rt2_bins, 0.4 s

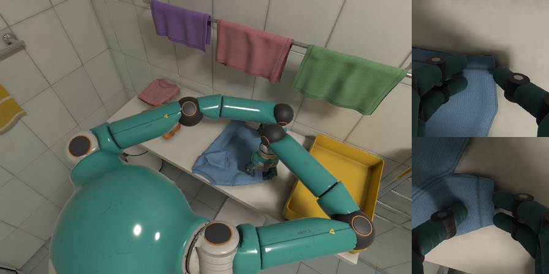R 426 -197 885, -1 0 -100, 51 -86 -1, 23, tips 0 -21 146, 12 19 147, -12 20 147. L 610 -147 890, 33 15 -93, 10 -99 -12, 24, tips 0 21 146, 12 -20 146, -12 -20 147. Base. Camera -22 -296 1667, 48 37 -79, 59 -81 -2

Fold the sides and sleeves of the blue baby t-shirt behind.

0 128 128 122 128 128 128 207 128 128 128 128 128 128 128 128 128 128 128 122 129 128 128 206 128 128 128 128 128 128 128 128 128 128 128 128
